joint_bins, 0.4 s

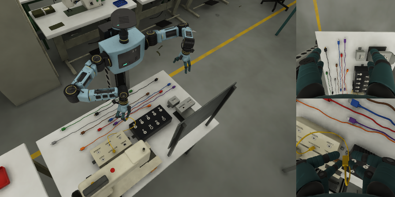R joints 83 67 -84 129 69 -95 -54, 428 -270 151, 25 -20 -95, -37 88 -29, 21, tips 19 -19 109, 19 19 109, -19 13 129, -19 -14 129. L joints 105 77 -81 121 -74 109 46, 372 309 276, 0 0 -100, 100 0 0, 112, tips 19 66 131, 19 -66 131, -19 -66 131, -19 66 131. Torso joints 678. Base. Camera 969 -558 1306, -41 38 -83, 61 79 6

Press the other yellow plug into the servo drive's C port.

122 94 128 135 110 130 196 49 128 128 128 128 128 128 128 128 128 128 128 128 128 128 128 128 128 128 128 255 128 128 128 128 128 128 128 128 128 128 128 128 129 128 128 128
